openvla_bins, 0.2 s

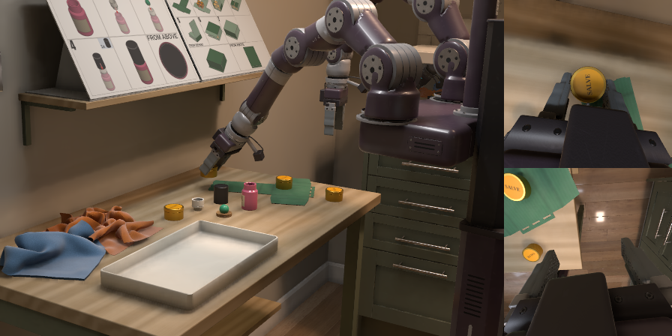R 246 -119 2087, -4 97 24, 38 -21 90, 94. L -118 -2 1985, -55 68 48, 50 -20 85, 48. Base. Camera 560, 3 -97 -25

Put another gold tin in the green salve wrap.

128 128 128 128 128 128 255 165 124 132 128 133 128 105 128 128 128
